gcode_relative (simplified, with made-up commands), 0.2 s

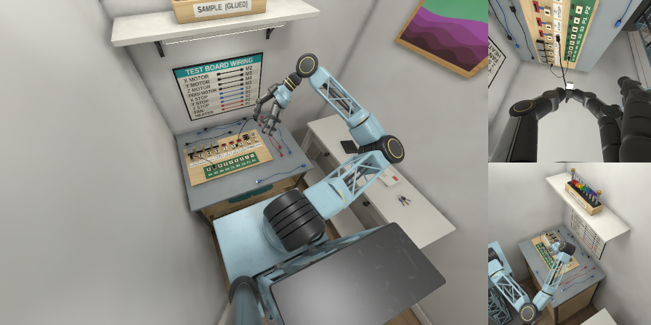R 542 -112 357, 0 70 -72, -99 -9 -9, 9, tips 0 -19 176, 30 95 176, 0 13 178, -30 94 176. Base. Camera 4 177 901, 50 -20 -84, -37 -93 0

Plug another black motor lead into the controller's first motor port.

G91 G1 X-32.2 Y5.0 Z0.7 A-0.1 B-0.2 C2.0 S0.0
